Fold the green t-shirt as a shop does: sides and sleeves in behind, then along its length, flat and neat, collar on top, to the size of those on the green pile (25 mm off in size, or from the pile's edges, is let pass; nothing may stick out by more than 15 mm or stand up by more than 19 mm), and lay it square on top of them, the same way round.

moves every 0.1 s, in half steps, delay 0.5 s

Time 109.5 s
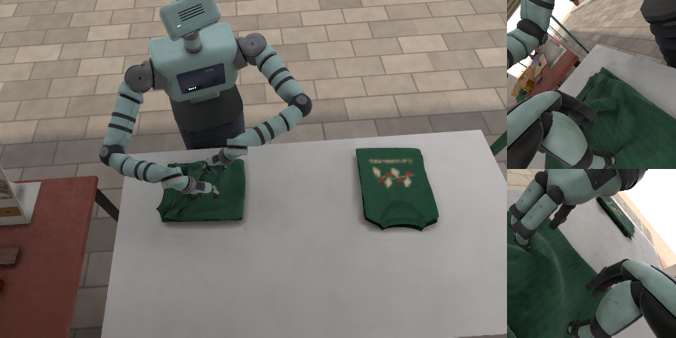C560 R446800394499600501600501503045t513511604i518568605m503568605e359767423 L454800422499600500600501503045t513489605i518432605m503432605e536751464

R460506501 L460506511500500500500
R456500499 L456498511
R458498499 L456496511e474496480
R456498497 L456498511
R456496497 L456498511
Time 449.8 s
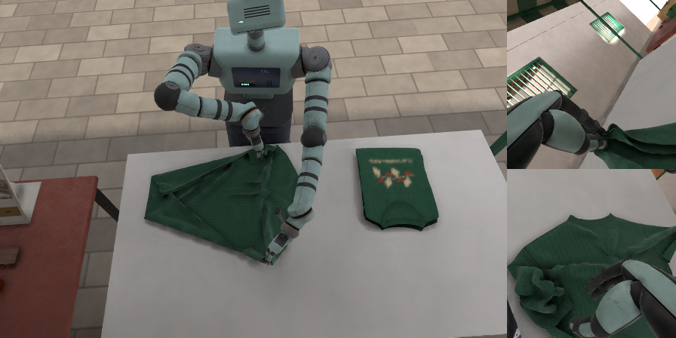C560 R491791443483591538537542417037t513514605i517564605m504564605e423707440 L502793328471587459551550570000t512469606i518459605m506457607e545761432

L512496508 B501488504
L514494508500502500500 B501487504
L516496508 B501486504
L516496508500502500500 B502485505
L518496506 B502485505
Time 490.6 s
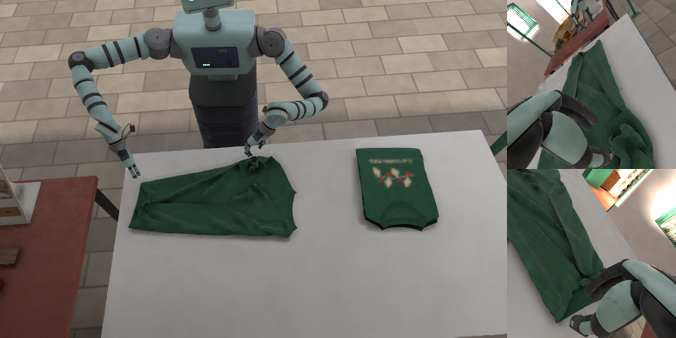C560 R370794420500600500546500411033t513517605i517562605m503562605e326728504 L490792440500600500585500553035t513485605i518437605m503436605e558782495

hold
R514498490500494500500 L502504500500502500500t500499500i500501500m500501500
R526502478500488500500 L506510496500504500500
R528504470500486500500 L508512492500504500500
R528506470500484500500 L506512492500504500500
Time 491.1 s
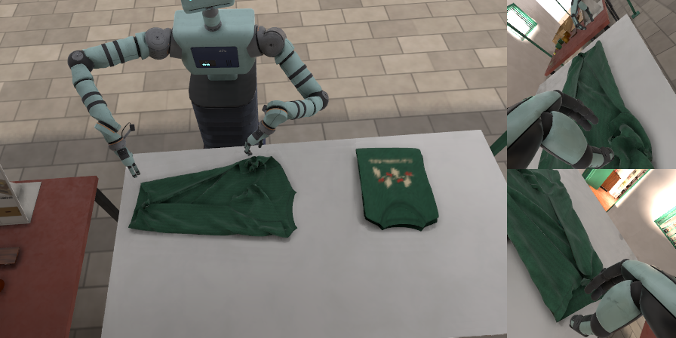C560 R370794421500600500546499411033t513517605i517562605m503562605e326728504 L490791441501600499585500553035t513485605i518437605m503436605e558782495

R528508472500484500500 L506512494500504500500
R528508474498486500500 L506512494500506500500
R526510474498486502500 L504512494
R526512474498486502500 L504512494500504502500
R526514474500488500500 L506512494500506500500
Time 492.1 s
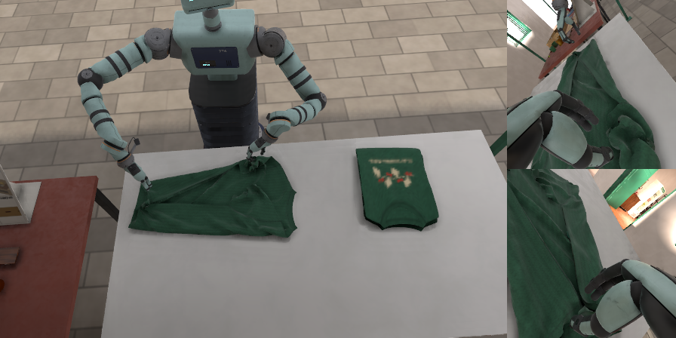C560 R382799408500600500565500424033t513517605i517562605m503562605e335737489 L493798437500600500588500547034t513484604i518438605m503437605e557785496

hold
R500496504500500500500
hold
R500496502500498500500
R496496502498488498500 L502500500
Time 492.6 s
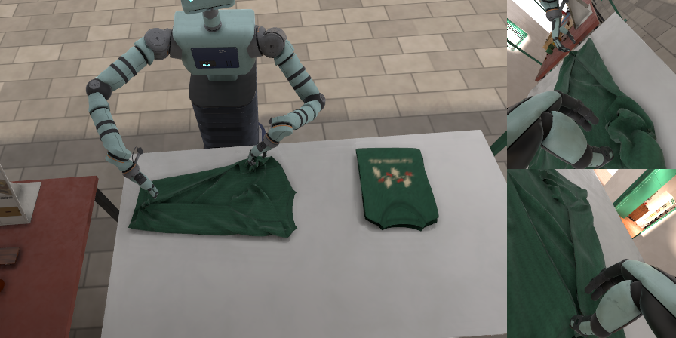C560 R387803401500600500572500430033t513517605i517562605m503562605e342743482 L494801435500600500590500544034t513484604i518438605m503437605e556786496

R490498504498480496500 L500502500500502500500
R488500506498476494500 L498504502500504500500
R488500506496474494500 L498504502500504500500
R490502506496474494500 L500504502500504500500
R490502506498474496500 L500504502
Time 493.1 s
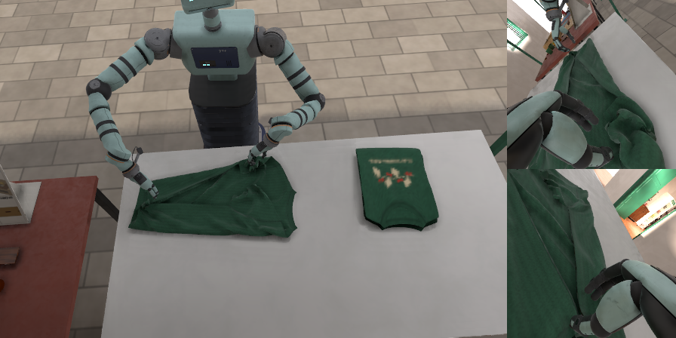C560 R387803402500600500573500432033t513517605i517562605m503562605e342743482 L494801435500600500590500544034t513484604i518438605m503437605e556786496

R490504506498474496500 L500504502500502500500
R492504504496476494500 L500504502500504500500
R492504504496476494500 L498504502
R492506504498474496500 L498504502500504500500e488508498
R492508504498474494500 L498504502
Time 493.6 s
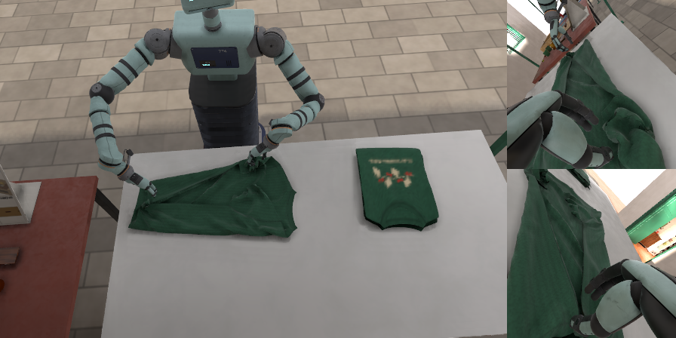C560 R384804403506600498587494451033t513517605i517562605m503562605e342749483 L493803434500600500591500541034t513484604i518438605m503437605e555787497

R492512504498476494500e544526475 L500504502500502500500
R492516502498476494500e556526471 L500504502500504500500
R494516504500478494500e564516465 L500504502
R498508504500486496500
R502500506
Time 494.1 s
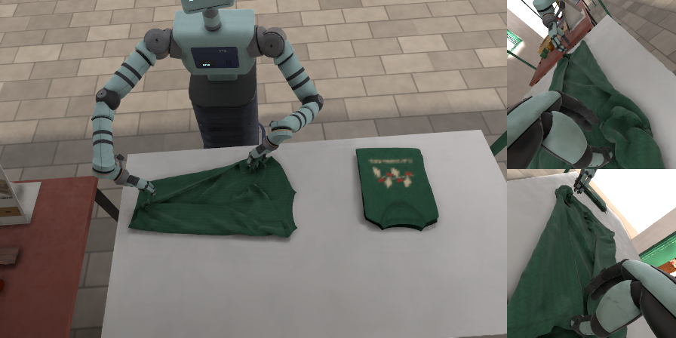C560 R381806403512599497596488474033t513517605i517562605m503562605e347754480 L493805434500600500593500538034t513484604i518438605m503437605e554788497

L500496502
hold
R500496504
hold
R502498502500500502500t500498500i500502500m500502500 L500500502
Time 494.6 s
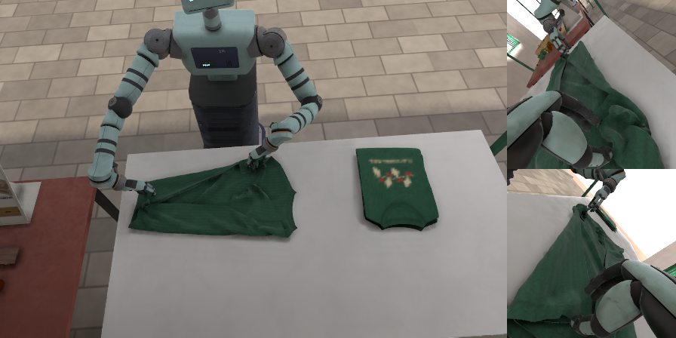C560 R380811403518598498598482492033t513517605i517562605m503562605e358758474 L493807434500600500593500536034t513484604i518438605m503437605e553789497

R502502502 L498504502
R502506504500498504500 L498508502
R504508504 L498508502
R502508504500498504500 L498508502500502500500
R502506504500498504500 L498510502
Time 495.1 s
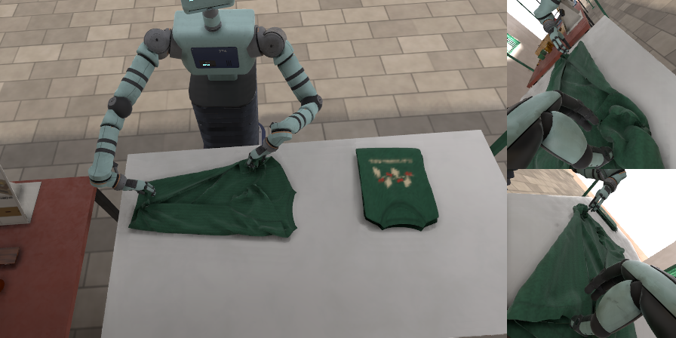C560 R380811403517598499598483492033t513517605i517562605m503562605e358758474 L493807434500600500593500536034t513484605i518438605m503437605e553789497

R502506506500498504500 L498510502
R502506506500498506500 L498508502
R502506504 L498508502
R504506504500498504500 L498510502
R504504504 L498506502
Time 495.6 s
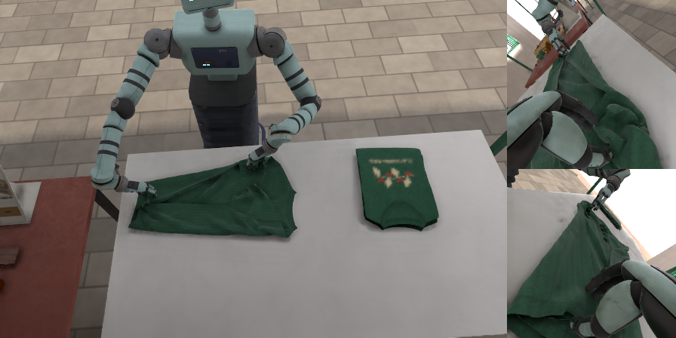C560 R380813403514599499599486493037t513515604i517564605m503564605e361759472 L492809434500600500593500535034t513484604i518438605m503437605e552790498

R502500506500500502500 L500500502
hold
R500496506
hold
L500498502
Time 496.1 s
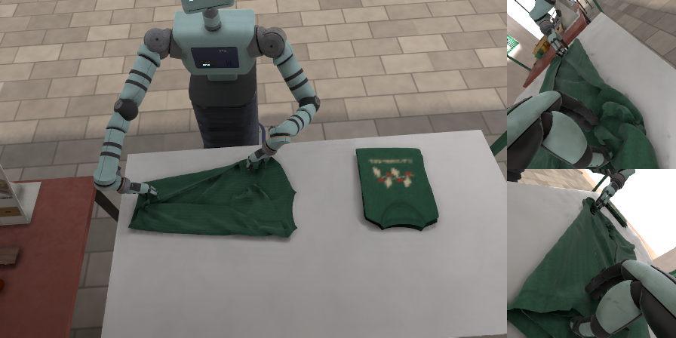C560 R381816403511599500599489495037t513515604i517564605m503564605e365759471 L492813434500600501593500536034t513484604i518438605m503437605e551791499

hold
hold
Rt500503500i500498500m500497500 Lt500497500i500503500m500502500
Rt500505500i500496500m500495500 Lt500495500i500505500m500504500
R502496506t500505500m500495500 Li500505500m500504500
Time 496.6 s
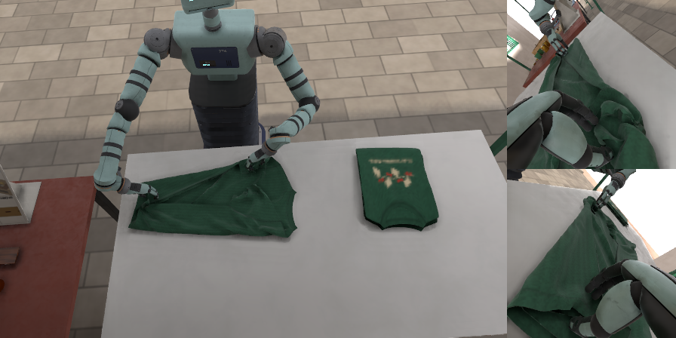C560 R380817403510599500599490495037t513515604i517564605m503564605e366758470 L492813434500600500593500535034t513484604i518438605m503437605e551792499

R504496506t500505500i500496500m500495500 Lt500495500i500505500m500504500
R504496506t500504500i500496500m500495500 Lt500496500i500505500m500504500
Rt500504500i500496500m500495500 Lt500496500i500505500m500504500
R502496506t500504500i500496500m500495500 Lt500496500i500506500m500504500
R504496506t500504500i500496500m500495500 L500498502t500496500i500506500m500504500
Rt500504500i500496500m500495500 Lt500496500i500506500m500504500
Rt499504500i500496500m500495500 Lt500495500i500506500m500504500
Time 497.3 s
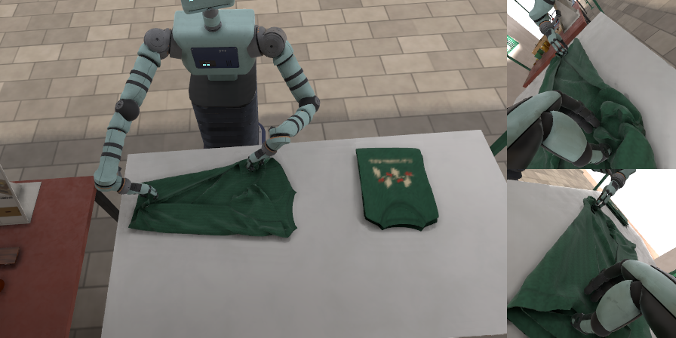C560 R381817403510599500599490495027t513520605i517560605m503559605e366758470 L492813434500600500593500535025t513479605i518443605m503441605e551792499

R502496506t499505500i500496500m500494500 Lt499495500i500506500m500504500
R502498506t500505500i500496500m500494500 Lt499495500i500506499m500504500
Rt500505500i500496500m500494500 L500498502t500495500i500507499m500504501
R504496506t500505500i500495500m500494499 Lt500495500i500506498m500505500
Rt500505500i500495500m500493499 Lt500494500m500505500
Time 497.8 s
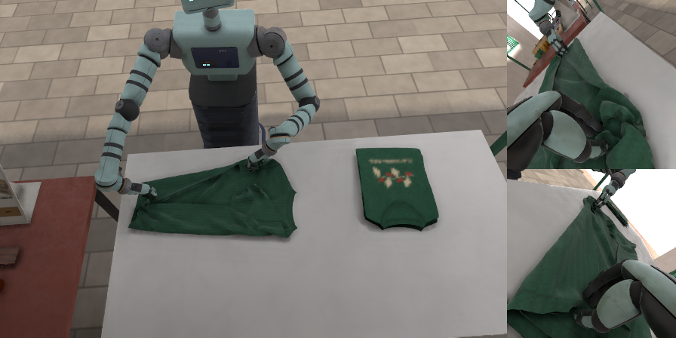C560 R381817402510599500599490495016t513525605i517554605m503552605e366759470 L492813434500600500593500535012t513474605i518451606m503447605e551792499

Rt500506499i500495500m500494499 Lt500493500m500506500
R502498506t500507500i500495500m500495500 Li499501500m500505500
Rt500507499i500494499 Lt501497499i499500500m500506500
Rt500505499i500493499m501497499 L500498502t501490498i499504499m500503499
R502498506t500504498m501496498 Lt502486496i499508497m500504498
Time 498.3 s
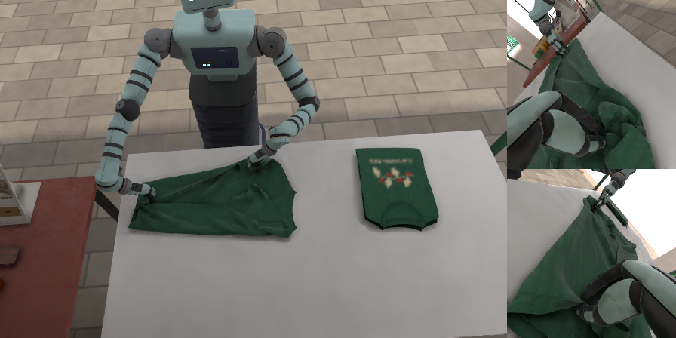C560 R382817402510599500599490495003t513531605i517549605m503545606e366759470 L492813434500600500593500535001t513469605i518457606m503453606e551792499

Rt501512497i500494498m501495498 Lt502483494i499509496m501504497
Rt501517495i499492497m501494497
Rt501519495i499492497m501494497
hold
Rt501519494 Lm500505498
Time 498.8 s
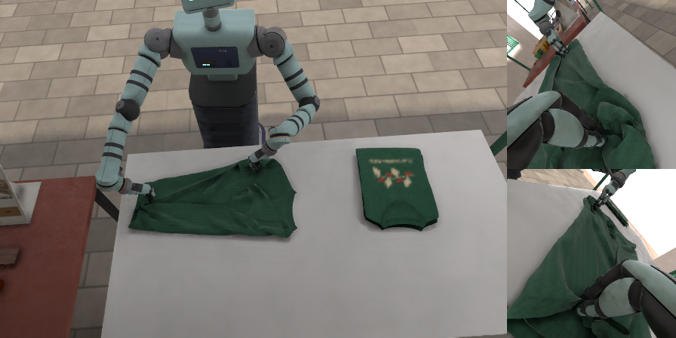C560 R382817402510599500599490495000t513532606i518544606m503541607e367759470 L492813434500600500593500535000t512466606i517458605m503460606e551792499

hold
hold
hold
hold
hold
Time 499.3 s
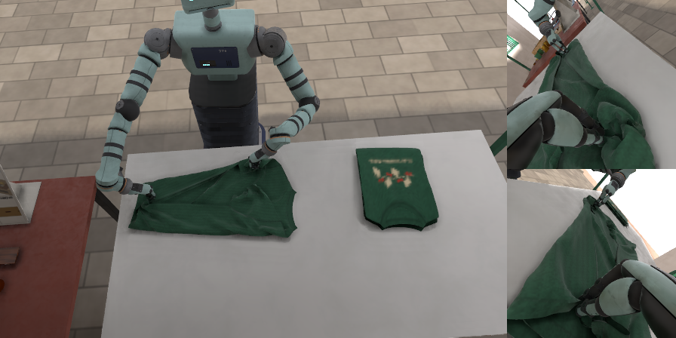C560 R382817402510599500599490495000t513533606i518543606m504541607e366759470 L492813434500600500593500535000t511463605i517458605m504459605e551792499

Rt501520493i498489496m499492496 L500480502500510500500t502488496i500508497m500503498
Rt502527489i498485493m500490494 L500464502498522500500t502500499i501497500m500493500
R500492508t503529488i498483492 L500468502500526500500t501516500i501485501m500485500
R500488508t503529488 L500480500500526500500t501522500i501482501m500484500
R500484508 L500486500500526502500t501519500i500483500m501484500
R500482508 L502490502500526500500e490492480
R500482510 L502490502500526500500
R500484510 L500492502500526500500m500497500
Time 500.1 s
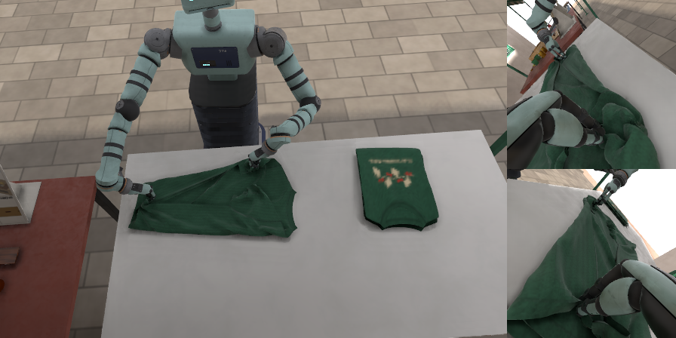C560 R382817402510599500599490495000t512533606i517543606m502540606e366759470 L492810435500600500596500528000t511463605i518458605m503459606e552789497

R500484508500502502500 L500492502500526500500t500501500
R500484508 L502494502500526500500
R498484510 L502494502500524500500
R498484512500500502500 L502496502500524500500
R498486512500502504500 L502494502500526500500
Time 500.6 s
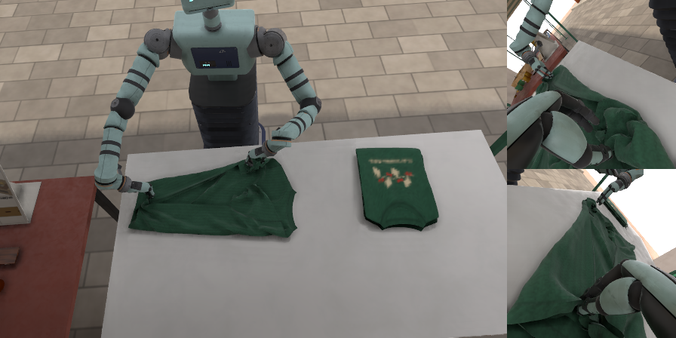C560 R382814403510600500599490495000t512534606i517544606m502540606e360759473 L492807434500600500600500503031t513483605i518438606m504439606e551786491

R498488510 L502496502500524500500
R500490508 L502496502500514500500
hold
hold
hold
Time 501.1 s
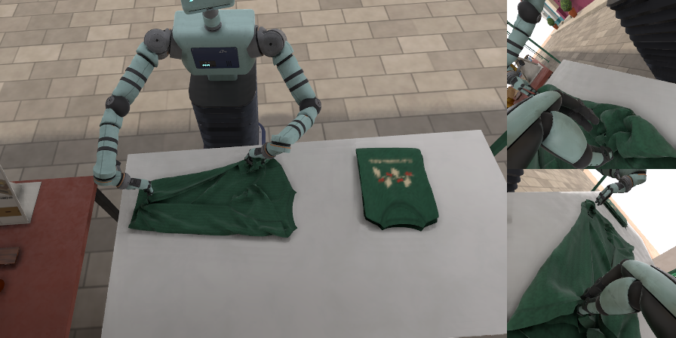C560 R381811405508600500599492494000t512534606i517544606m502540606e355758476 L492806434499600500598501479033t513484605i518438606m504437606e550782487

hold
hold
R500496504 L500498502
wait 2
L504502500500504502500t500502500i500498500m500499500
L508508500500506504500t500504500i500496500m500496500
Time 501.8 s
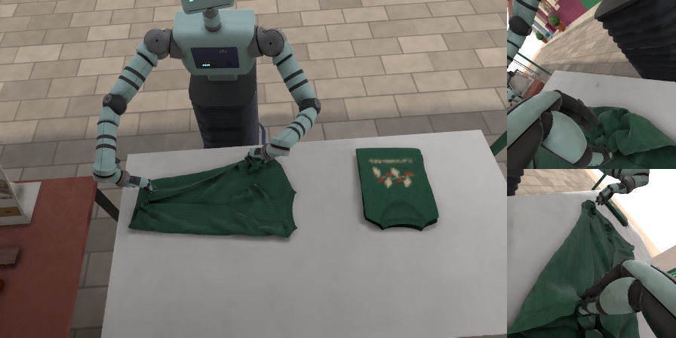C560 R381809406507600500600493493000t512534606i517544606m502540606e353758477 L492805434499600500595501468033t513484605i518438606m504437606e549780485

L510512500502504504500
L510512500502504504500
L506512500502504506500
L504510502502504506500
L504512502
L502512502
L502512502500500502500
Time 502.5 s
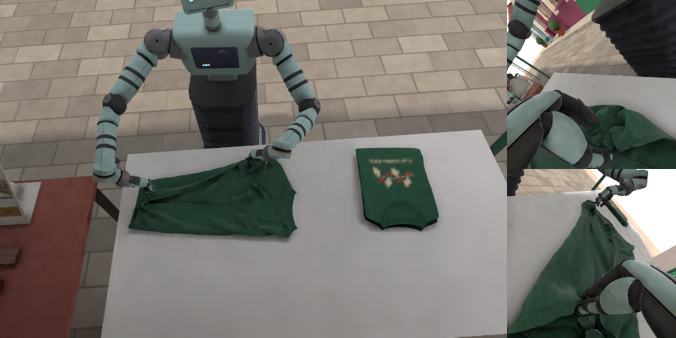C560 R381809406507600500600493493000t512534606i517544606m502540606e353758477 L494808434497600501594503465039t513486605i518435606m504435606e548781485

L502512502
L500512502
L500512502
L500506502
L500500502
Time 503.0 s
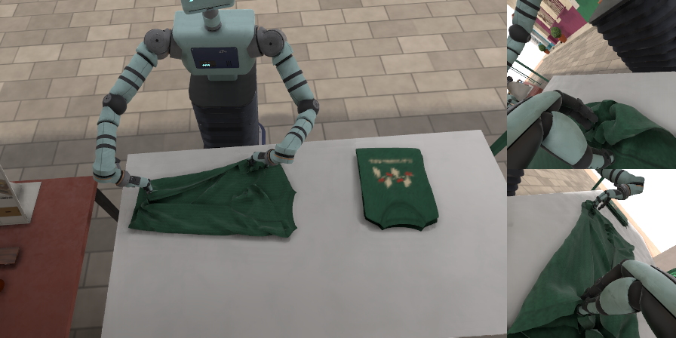C560 R381809406507600500600493493000t512534606i517544606m502540606e352758477 L495812434494600503592507463041t512487605i518434606m504434606e547782486

hold
hold
Lt500497500i500502500m500502500
Lt500493500i500506500m500506500
hold
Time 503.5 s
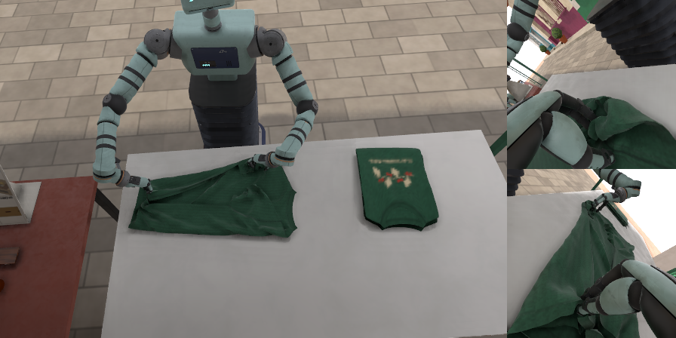C560 R381809406507600500600493493000t512534606i517544606m502540606e353758477 L495815433493600503592508462041t512487605i518434606m504434606e547784487

Lt500494500i500506500m500506500
L498498502t500495500i500506500m500506500
Lt500495500i500506500m500506500
Lt500495500i500507500m500506500
L498496504t500495500i500507500m500506500
Lt500495500i500507500m500506500
Lt500495500i500507500m500506500
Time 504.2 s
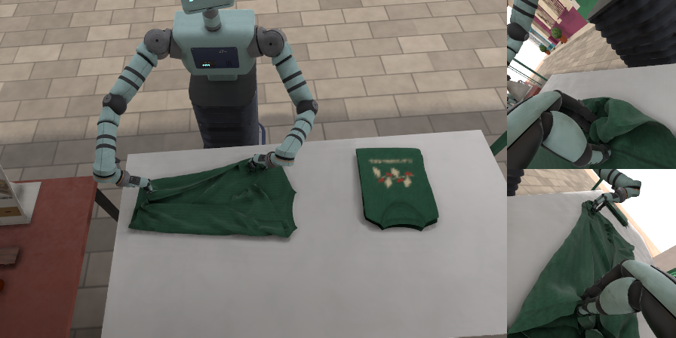C560 R381809406507600500600493493000t512534606i517544606m502540606e353758477 L495815433493600503592508463028t513480605i518440606m504440606e546784487

L500498502t500494499i500507499m500506499
L498498502t500494499i499507499m500506499
Lt500494500i499507499m500506500e490506498
Lm500505500
L498498504t500495500i500506499m500505500
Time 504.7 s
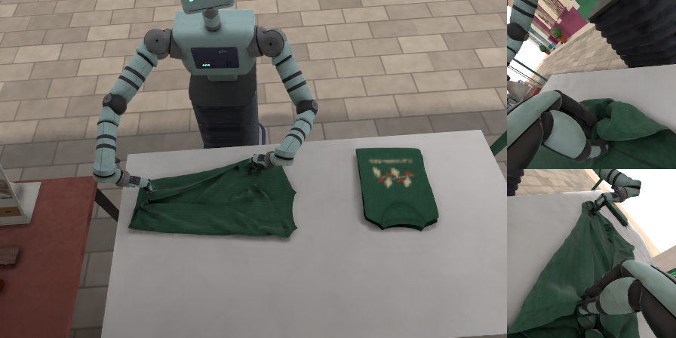C560 R381809406507600500600493493000t512534606i517544606m502540606e353758477 L494815434493600503592508462012t513474605i518450606m504448606e546784487

Lt500492499i500506498m500506499
Li500504499m500502499
Lt501489497i499507498m500503498
L498498502t501485495i498510496m500504497
Lt501484494i498512495m500505497
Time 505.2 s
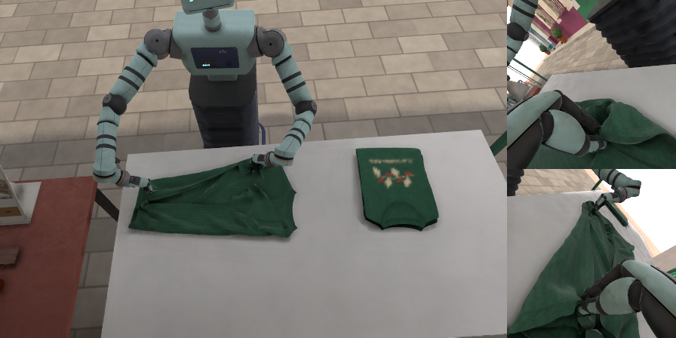C560 R381809406507600500600493493000t512534606i517544606m502540606e352758477 L494815434493600503592508463001t513470606i518456606m504456606e546785487

hold
Lm501505498
hold
hold
hold
Lt502482494i500513495
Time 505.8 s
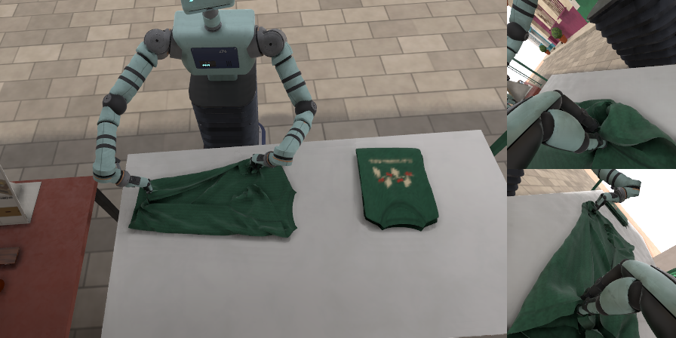C560 R381809406507600500600493493000t512534606i517544606m502540606e352758477 L493816434493600503592508462000t512469606i517456606m503458605e545785487

L500496502t503475490i499517492m500507496
L500488504t503473489i499519492m500508496
L500480504t503473488
L500476504t503473488
L502476504
L502476506500496500500
L500476506500494498500
L502478508500492498500
L502478508498490498500
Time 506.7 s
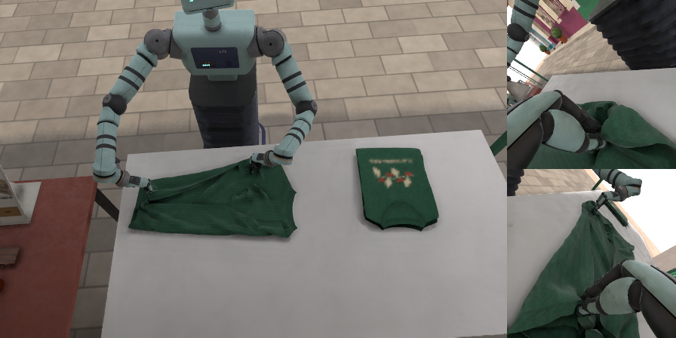C560 R381809406507600500600493493000t512534606i517544606m502540606e352758477 L493814434493600503592508463000t512469606i518458606m502460605e546784486

L502478510498490496500
L504480510500492496500
L504486506500494498500
hold
hold
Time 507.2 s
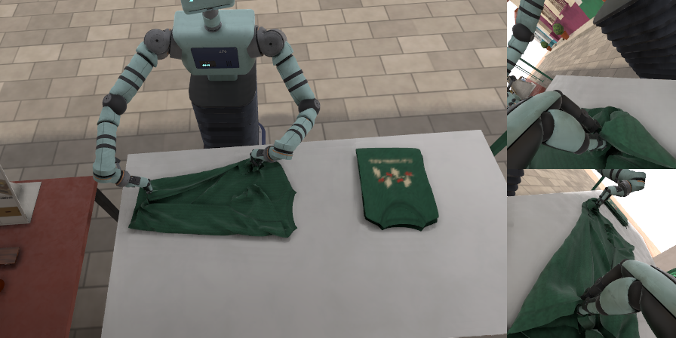C560 R381809406507600500600493493000t512534606i517544606m502540606e352758477 L493808435494600502594507466000t512469606i518457606m502460605e549782487

hold
hold
R500494506 L500496504
R498484514500502502500e488504510 L502492508500498500500
R496474524500502504500e474500518 L502488512500496498500
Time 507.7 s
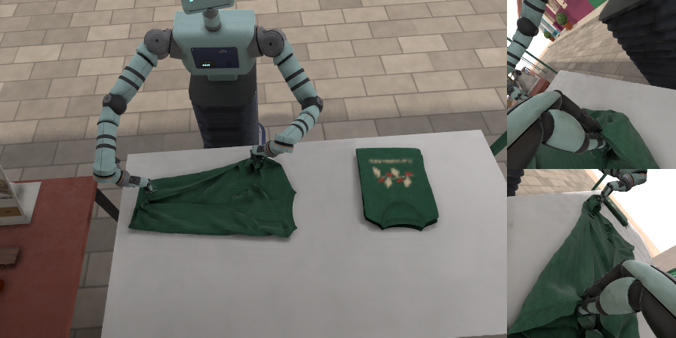C560 R381809406507600500600493493000t512534606i517544606m502540606e352758477 L494804436496600501596504473000t512469606i518457606m502460605e552781488

R494472530500502506500 L502486514500494498500
R494474530500502504500 L504486514500494498500
R496478530500502504500 L504488514500494498500
R496480530500502504500 L504490512500494498500
R494484530500502504500 L504492512500494498500
R494488530502502502500 L504492514500494498500
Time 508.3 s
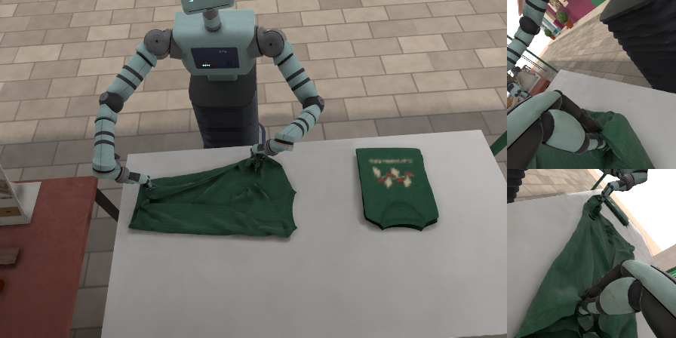C560 R380806409505600500600495492000t512535606i517544606m502540606e349758480 L494803438497600501597503475000t512469606i518457606m502460605e553781488

R494490534502504502500 L504492516500494498500
R493492536 L504494516500494498500
R492494534500502498500 L504496514500494500500
R494496534500502498500 L504498514500494500500e502510512
R495496536500504500500 L504498516500494500500
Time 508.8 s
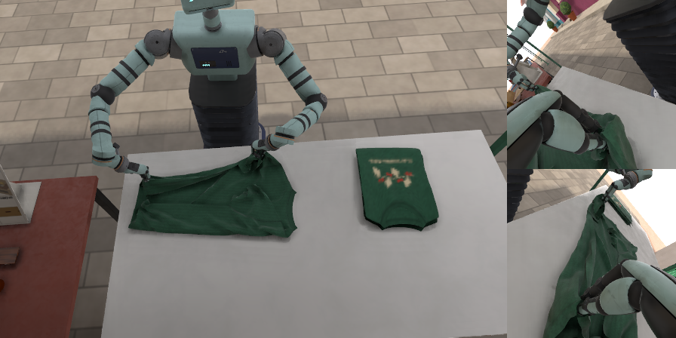C560 R379801417500600499599500490000t512535606i517544606m502540606e340755487 L496801441499600501598501480000t512469606i518457606m502460605e556780491

R495496536 L504498516500494500500
R494498534 L504496516500494500500
R494502532502502500500 L506498516500494500500
R494506532 L506500514500492500500
R494510532 L506500514500492500500
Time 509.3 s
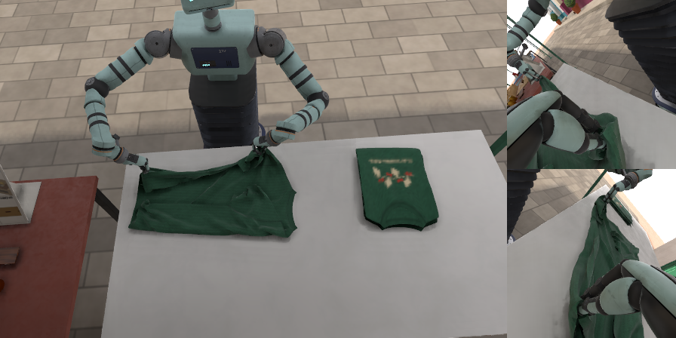C560 R377800426500600499599500487000t512535606i517544606m502540606e332754495 L497800445500600500599500486000t512469606i518457606m502460605e558781494

R494514532 L504500516500494500500
R494514530500502498500 L504500516500494500500
R496508520
L502496504
hold
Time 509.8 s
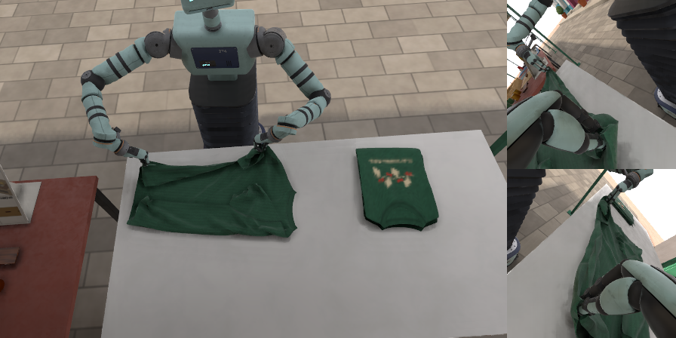C560 R375802435499600500599501485000t512535606i517544606m502540606e327752503 L498801448500600500600500493000t512469606i518457606m502460605e561782498

hold
hold
hold
hold
hold
